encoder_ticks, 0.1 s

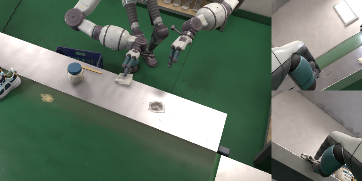R joints 65 56 -55 115 -46 -97 92, 748 -438 821, 62 -65 -44, 31 -31 90, 4, tips 22 40 153, 24 75 154, 8 54 93. L joints 110 22 -80 95 22 -30 56, 856 -226 927, 44 -47 -76, -53 55 -65, 0, tips 30 -54 100, 26 -59 153, 8 -54 93. Torso joints 300. Camera 1678 -797 1997, -55 25 -80, 37 93 4
2787,2686,1422,3362,1530,941,3095,4,22,40,153,24,75,154,8,54,93,3295,2303,1138,3134,2300,1701,2684,0,30,-54,100,26,-59,153,8,-54,93,300

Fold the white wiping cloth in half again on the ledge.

2788,2686,1422,3363,1531,941,3094,1,22,43,154,24,72,155,8,54,93,3295,2303,1138,3134,2300,1701,2684,0,30,-55,100,26,-60,153,9,-55,93,301
